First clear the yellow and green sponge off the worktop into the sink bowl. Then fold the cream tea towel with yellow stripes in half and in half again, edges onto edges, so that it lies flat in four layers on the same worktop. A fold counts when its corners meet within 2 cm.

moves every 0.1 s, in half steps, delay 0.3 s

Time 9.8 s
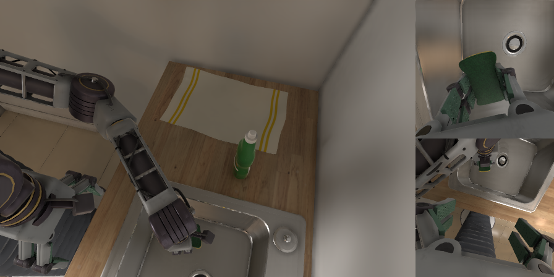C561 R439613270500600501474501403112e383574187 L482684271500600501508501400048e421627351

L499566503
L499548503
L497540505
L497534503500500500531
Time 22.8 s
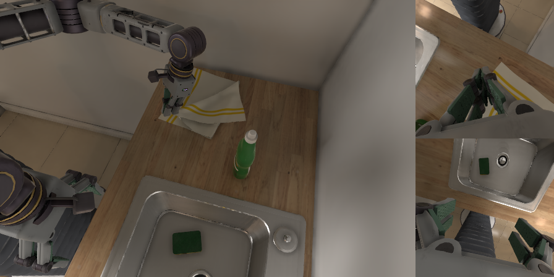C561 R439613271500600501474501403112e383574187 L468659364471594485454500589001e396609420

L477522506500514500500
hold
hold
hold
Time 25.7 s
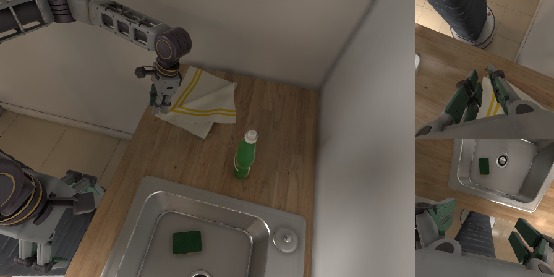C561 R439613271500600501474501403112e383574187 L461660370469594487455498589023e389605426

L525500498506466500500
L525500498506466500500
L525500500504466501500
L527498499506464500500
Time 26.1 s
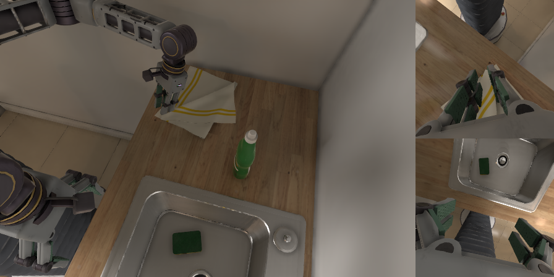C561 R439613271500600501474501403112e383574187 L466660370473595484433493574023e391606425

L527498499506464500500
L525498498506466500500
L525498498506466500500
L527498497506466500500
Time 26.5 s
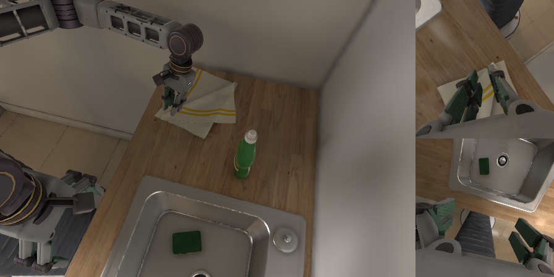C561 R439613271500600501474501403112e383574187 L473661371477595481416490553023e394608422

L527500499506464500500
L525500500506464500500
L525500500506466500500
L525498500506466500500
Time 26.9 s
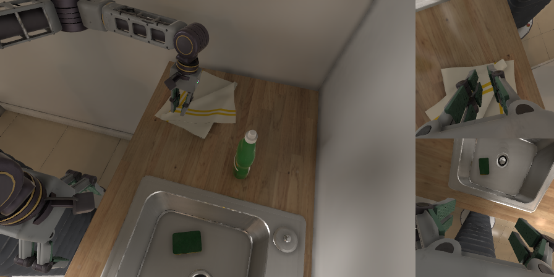C561 R439613271500600501474501403112e383574187 L479661371481596480405487528023e396609420

L525498498506466500500
L527498497506466500500
L527498497506466500500
L525500500506464500500e518498484
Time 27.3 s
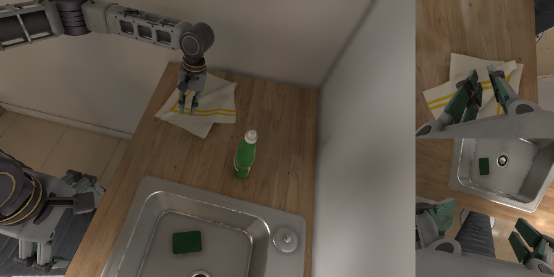C561 R439613271500600501474501403112e383574187 L485662371485597480401485505023e398610418

L525500500506464500500
L525498500506466498500
L525498498506466498500
L525498500506464500500
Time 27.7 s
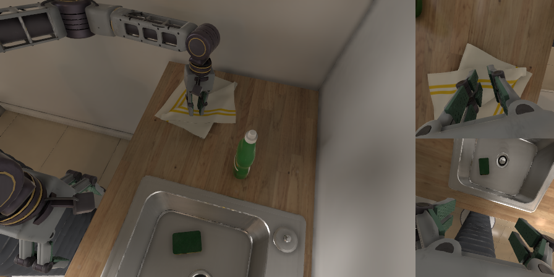C561 R439613271500600501474501403112e383574187 L492663371490598482404485475023e402610414

L525498500506464500500
L525500500506466500500
L525498498506466500500
L527498497506466500500
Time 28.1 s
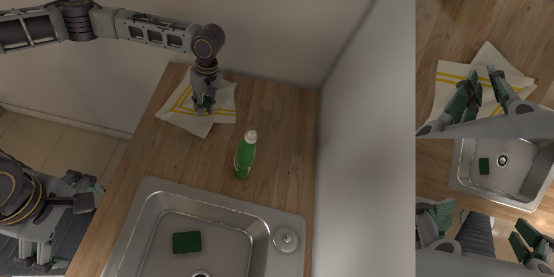C561 R439613271500600501474501403112e383574187 L498663371494598484415487450023e405611411

L527498499506466500500
L525498500506464500500
L525498500506464500500
L525498498506466500500
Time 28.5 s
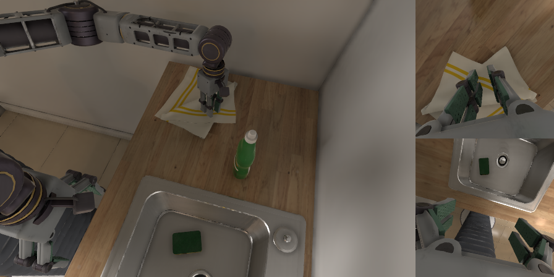C561 R439613271500600501474501403112e383574187 L504664371497599487428488431023e408611408

L525500498506466500500
L525498498508466499500
L525498500508464499500
L523498501506466500500
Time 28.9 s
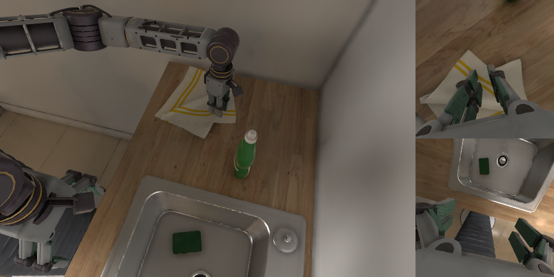C561 R439613271500600501474501403112e383574187 L510664371499600491449491414023e412611402

L523498499506466500500
L525500498506466500500
L525498498506466500500
L521498499506468500500
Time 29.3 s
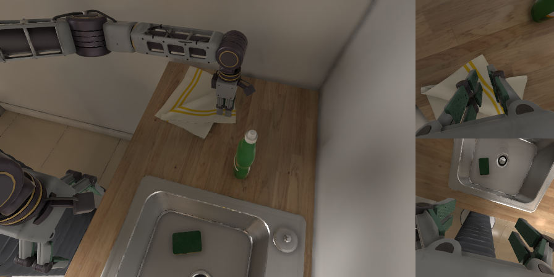C561 R439613271500600501474501403112e383574187 L516665372500600496473496404023e416610395

L510496499504482499500
hold
L496494499501500497500
hold
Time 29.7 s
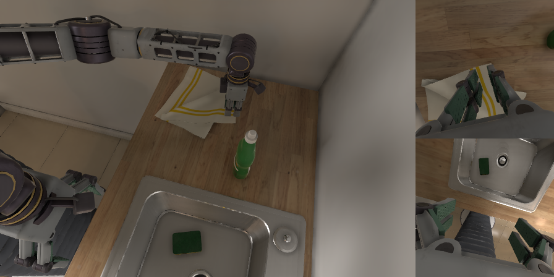C561 R439613271500600501474501403112e383574187 L522666371500600500497500400023e421608386

L496496499
L495500497
L489510487500504500500
L482522479500506500500
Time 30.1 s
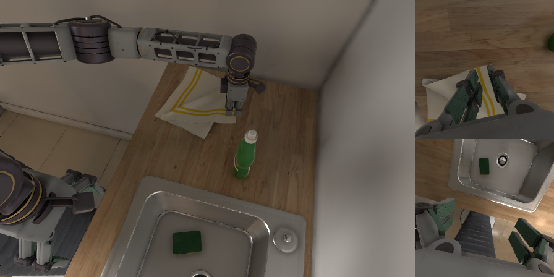C561 R439613271500600501474501403112e383574187 L522666372501600500498500400023e421608386

L484530482500504500500
L491530491e504508486
L494528496e507502483
L496520499500500500492
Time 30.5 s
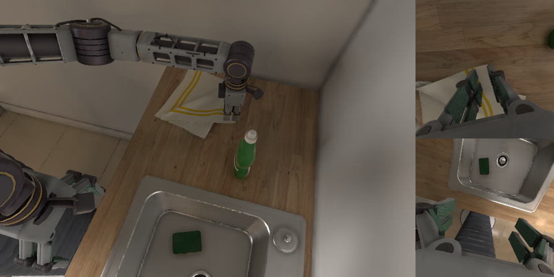C561 R439613271500600501474501403112e383574187 L520671369500600500495500400023e420611387

L496510501
L496500506500500500487
L496500508
L496500508500500500495
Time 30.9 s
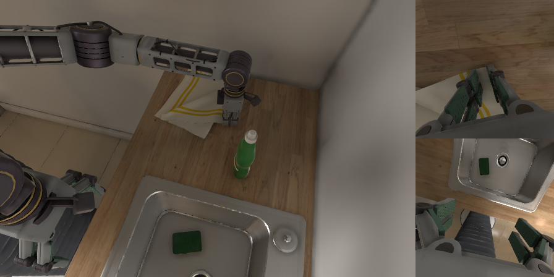C561 R439613271500600501474501403112e383574187 L520676368500600500495500400017e420612386

L496500508
L496500508
hold
hold
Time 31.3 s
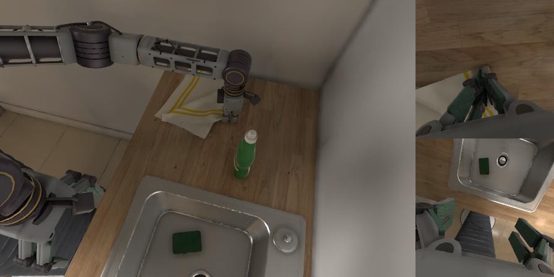C561 R439613271500600501474501403112e383574187 L520676370500600500495500400002e420612386

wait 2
L491478505
L487454513499500498500
L482426521499500496500
L472412530499498496500
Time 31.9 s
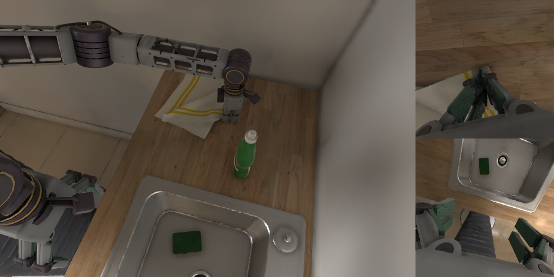C561 R439613271500600501474501403112e383574187 L520676371500600500495500400002e419612388

L465412539500488494500
L464422544500476494500
L464434544499470496500
L466444543499466496500e473480540
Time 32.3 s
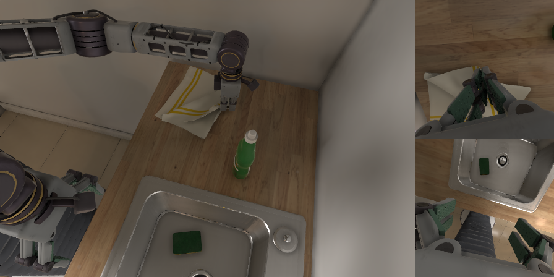C561 R439613271500600501474501403112e383574187 L517663376503600500495500400002e416609396

L464452544501466496500
L464454544500466494500
L464462544502466493500
L465468546503466495500
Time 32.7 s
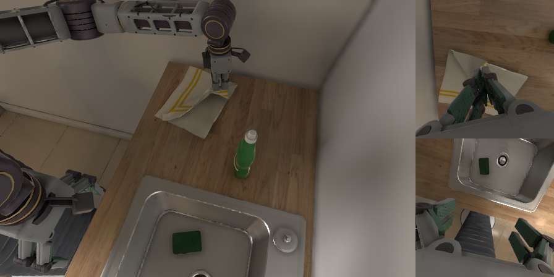C561 R439613271500600501474501403112e383574187 L509647387508600502519500402002e406604412

L465478546501464497500
L464488544501464497500
L466500543501466497500
L467510545500466500500
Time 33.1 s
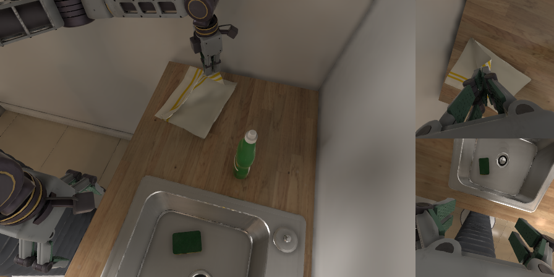C561 R439613271500600501474501403112e383574187 L502640397512599506544500410002e398602420

L467520545500466500500
L465528546500466500500
L465534546500464500500
L467538545500466500500
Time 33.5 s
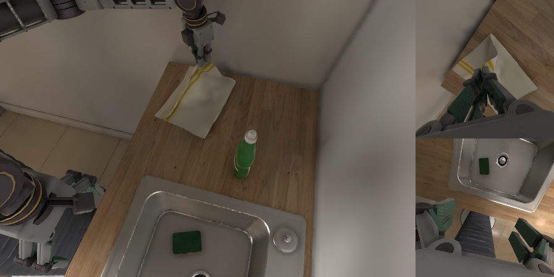C561 R439613271500600501474501403112e383574187 L495642407511599509566500425002e390600426

L467546545500468500500
L468552542498470501500
L471554539500478500500
L473554534500486500500
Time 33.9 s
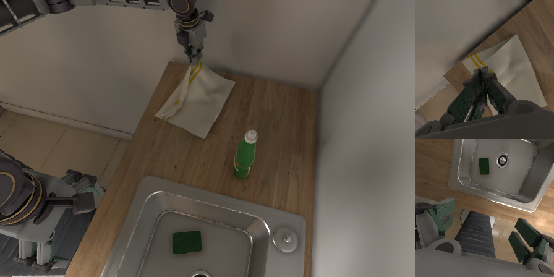C561 R439613271500600501474501403112e383574187 L488651417508599512583500444002e383598431

L479548526
L483538518
L490520508
hold
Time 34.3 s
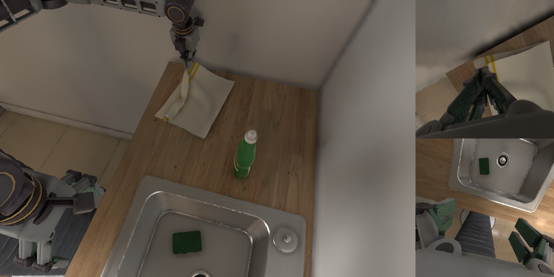C561 R439613271500600501474501403112e383574187 L482663426506599513590500457002e378597433

hold
hold
L496496499
hold
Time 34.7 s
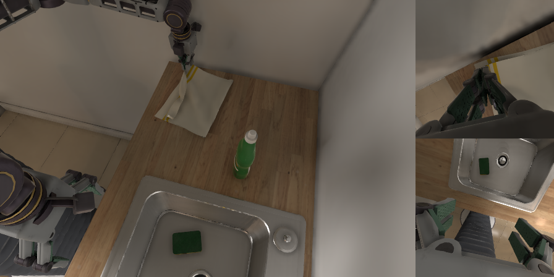C561 R439613271500600501474501403112e383574187 L481668427506599513590500457002e378597434

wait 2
L496506501
L495516504
L493522504
L491518505500498500510
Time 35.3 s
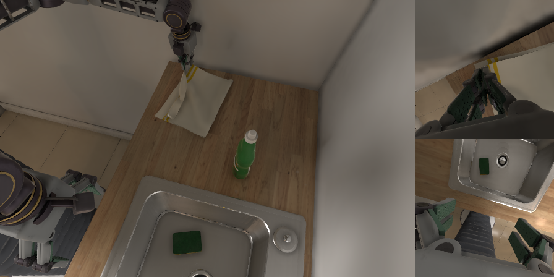C561 R439613271500600501474501403112e383574187 L481668427506599513590500457002e378597434

L489508506500498500509
L487500504501500497517
L484496503
L486496503500500500500
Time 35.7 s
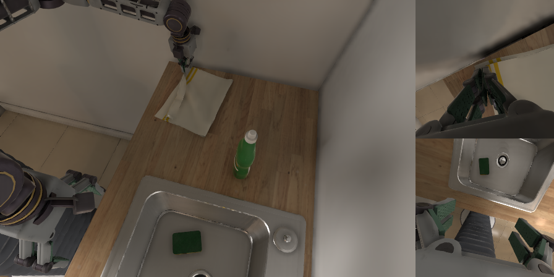C561 R439613271500600501474501403112e383574187 L480673429506599512591500458011e377597434

hold
L496496499
hold
hold
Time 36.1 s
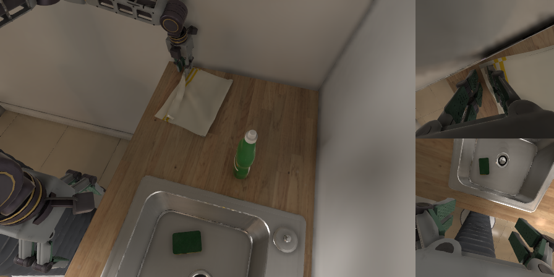C561 R439613271500600501474501403112e383574187 L478673430506599513591500458022e375595435

hold
L496476499
L497456497
L499438484
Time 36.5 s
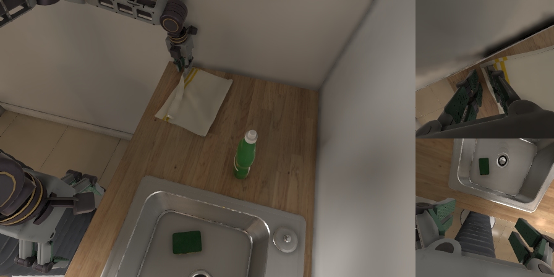C561 R439613271500600501474501403112e383574187 L478673430506599513591500458022e375595435

L499436466498500501493
L503458440494500502500
L506488416493500504490
L508504403493500504500
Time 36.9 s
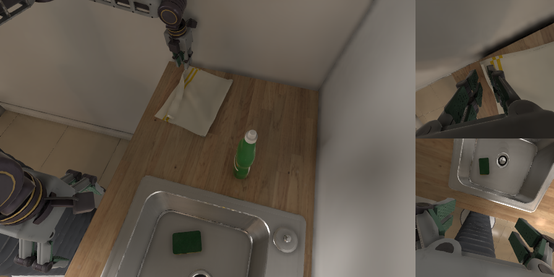C561 R439613271500600501474501403112e383574187 L478662427506599512591499458021e374593435

L508508403493500504497
L506508403492500503500e539528477
L504506406492500503494e542528473
L505504408492502503500e541530472
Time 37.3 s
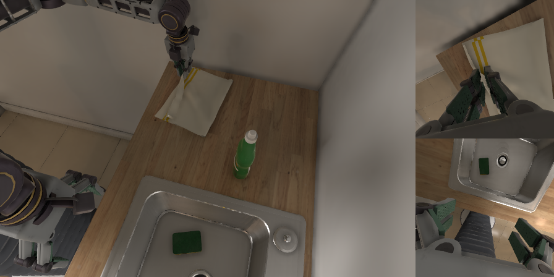C561 R439613271500600501474501403112e383574187 L479662410504600508591500458008e379597433

L504506417494502502500e540532470
L504502435494500502500e532524475
L501502458e523514482
L499500479
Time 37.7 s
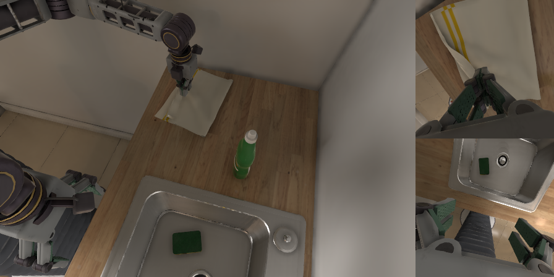C561 R439613271500600501474501403112e383574187 L481664387501600502590500457000e388604427

hold
hold
hold
L491510492500498500500
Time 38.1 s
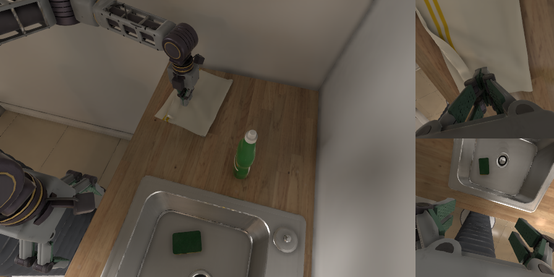C561 R439613271500600501474501403112e383574187 L482665382500600500590500457000e390606425

L485522488500496500500
L485530486500496500500
L487532487500496500500
L491530492
L495524497499498498513
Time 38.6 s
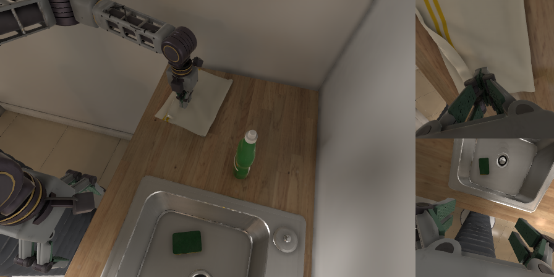C561 R439613271500600501474501403112e383574187 L481668381500600500591500459000e390606425

L490512501
L486498503500500500527
L483492506
L483494506500500500515
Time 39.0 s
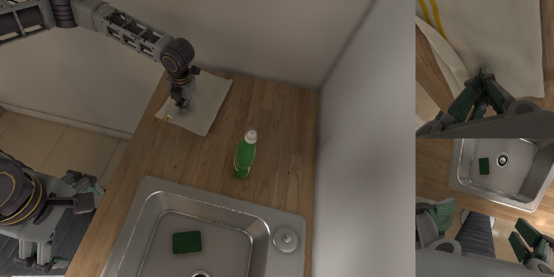C561 R439613271500600501474501403112e383574187 L479675379500600500592500461004e389608426

L483496506
L483498506500500500518
L485498505
L484498503500500500519
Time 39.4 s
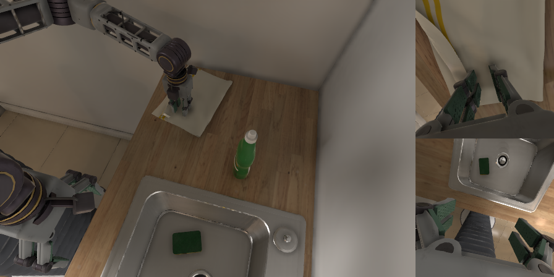C561 R439613271500600501474501403112e383574187 L476675380500600500592500461040e386606428

L482500504
L483500506500500500519
L483502506
L485502505
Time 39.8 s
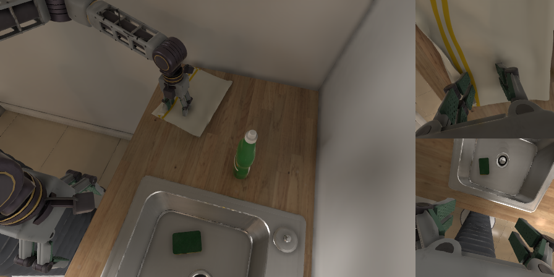C561 R439613271500600501474501403112e383574187 L473675382500600500592500461061e384605429

hold
hold
hold
L497500499501500504500
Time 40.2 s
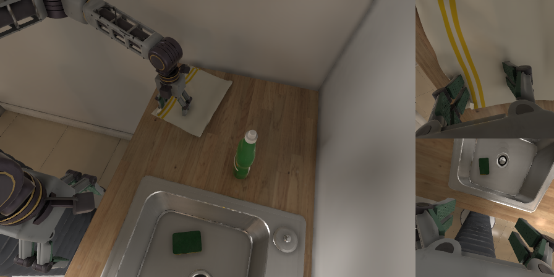C561 R439613271500600501474501403112e383574187 L470676383500600500592500461080e382603431

L497504497502500506500
L497502497503500503500
L496504499503500501505
L493504498501492502500
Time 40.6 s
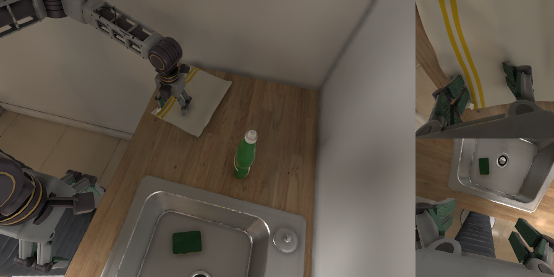C561 R439613271500600501474501403112e383574187 L470677383499600500592501461080e382603430

L491506497501484502510
L488506496501482502500
L485506494500482500510
L484508495500484500500
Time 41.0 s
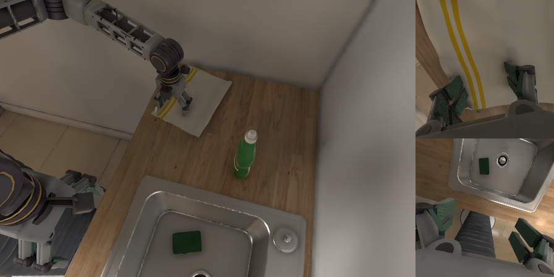C561 R439613271500600501474501403112e383574187 L470677383498600501593503465088e383604430

L486506496500486500510
L484506497501488502500
L487506498501490502500
hold
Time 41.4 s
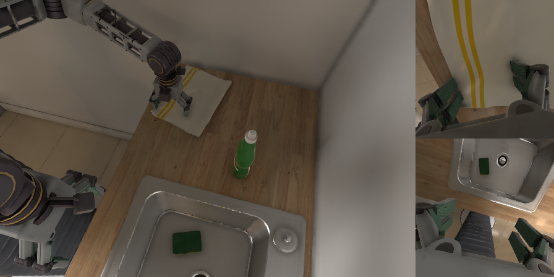C561 R439613271500600501474501403112e383574187 L468678382498600501597502475104e382603431

L493502498501498502500
hold
hold
L494480500
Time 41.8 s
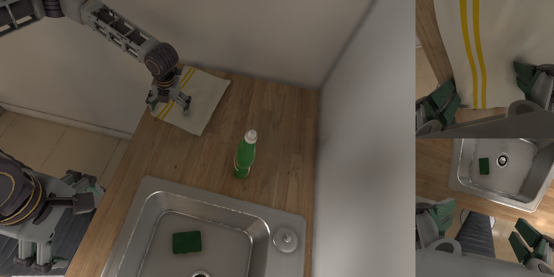C561 R439613271500600501474501403112e383574187 L466679382498600500598502482112e381603431

L496458499
L500444494
L500446487500502500495
L498464488500512500500
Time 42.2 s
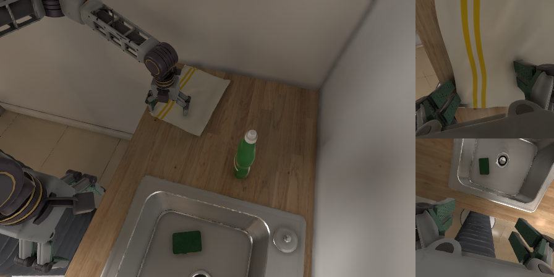C561 R439613271500600501474501403112e383574187 L465677382497600501598503482111e381602432

L499482492500524500491
L500490494500530500500
L500492494500534500493
L499492492500536500500
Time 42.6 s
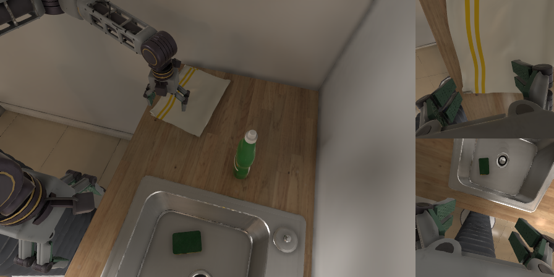C561 R439613271500600501474501403112e383574187 L466668380497600501597503476104e381601432

L499492490500534500493
L499492490500534500500
L501492489500536500494
L501492491500536500500
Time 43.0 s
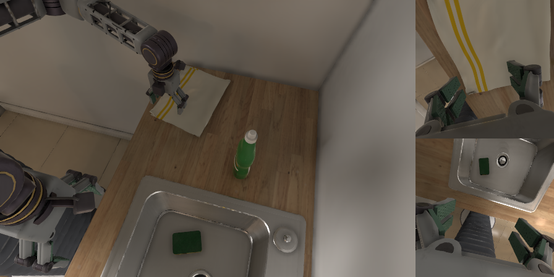C561 R439613271500600501474501403112e383574187 L466667378497600501588503452092e382602431

L499492492499534498493
L499492490499534498500
L499494490500534500494
L501494489500534500500
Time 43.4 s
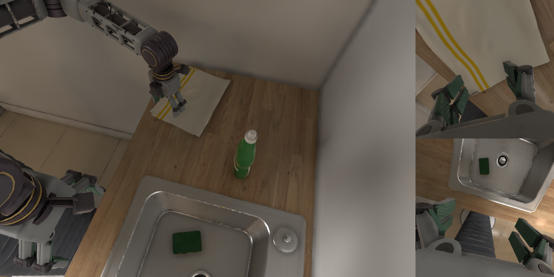C561 R439613271500600501474501403112e383574187 L467667377498600501574503433082e383603430

L503494489500536500493
L502492487499536498500
L500492487499534498494e509500495
L501492489500534500500
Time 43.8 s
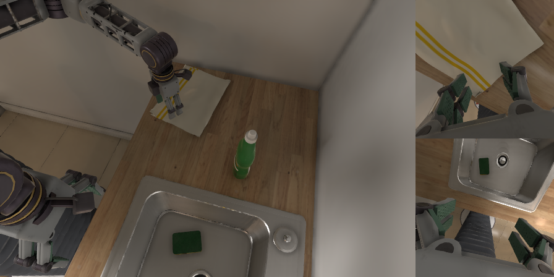C561 R439613271500600501474501403112e383574187 L467666374498600501551502414068e384604429

L501494489500534500494
L501496489500534500500
L501494489500536500493
L501492489499536498500
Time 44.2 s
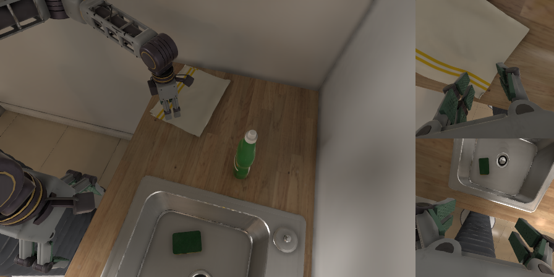C561 R439613271500600501474501403112e383574187 L468665372499600501526501403055e386604429

L500494487499534498494
L498494488500534500500
L500494487500534500494
L501492489500536500500
